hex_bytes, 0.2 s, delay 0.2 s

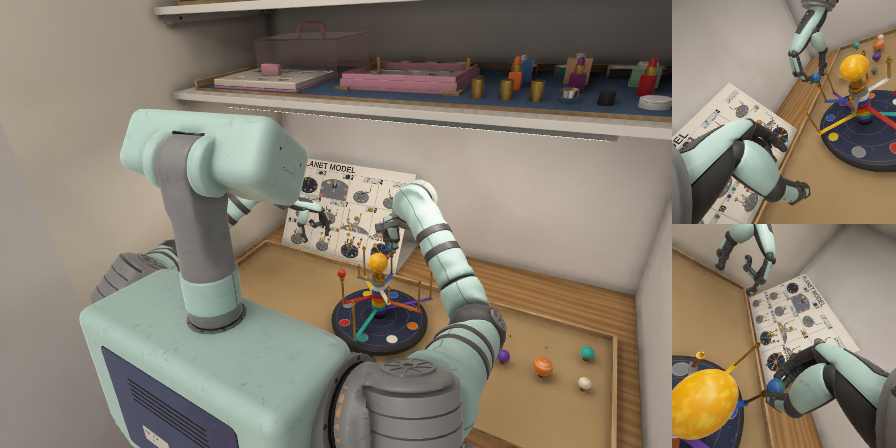R 106 547 882, -1 100 7, -21 -6 98, 15, tips 14 26 104, 20 54 105, 5 53 105. L -83 542 946, 8 98 -15, -89 0 -46, 32, tips 13 -9 105, 13 -69 105, 5 -36 63. Base. Camera 737, -3 48 88, 100 6 0

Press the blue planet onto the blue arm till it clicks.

7F67F981A800800800FF78008008008008008008008008008008008008008008009B6800800800800800800800800800800800800
